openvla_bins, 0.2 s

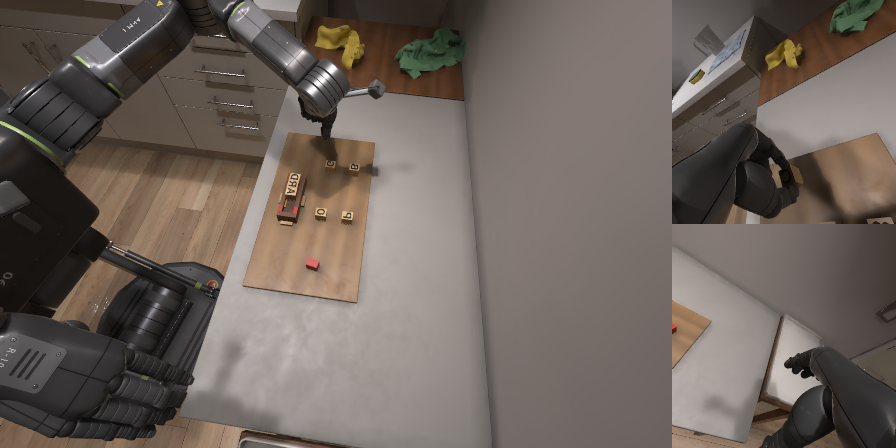R -224 158 349, -2 49 87, 95 29 -14, 96, tips 15 -12 123, 21 106 124, 4 106 125, -13 107 122, -28 104 102. L -26 -228 755, -2 49 87, 16 86 -48, 9, tips 15 -29 124, 16 -63 125, 7 -44 67, -10 -40 59, -21 -40 54. Camera 638, 2 -49 -87

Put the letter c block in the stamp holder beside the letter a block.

128 128 128 128 128 128 255 128 128 128 128 128 128 128 128 128 128 128 128 128 128 128 116 152 114 127 163 191 0 128 128 128 128 128 128 128 128 127 128 127 127 128 127 127
